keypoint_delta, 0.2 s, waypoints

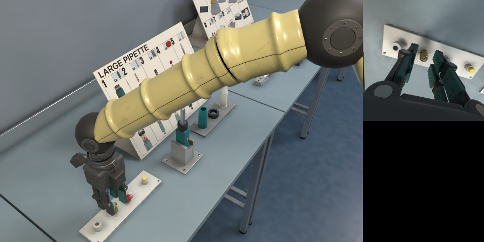R -177 693 509, 0 100 0, 57 0 82, 32. Camera 1554, 0 65 76, 100 0 0

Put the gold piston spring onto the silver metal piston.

R500512500500501501500501501
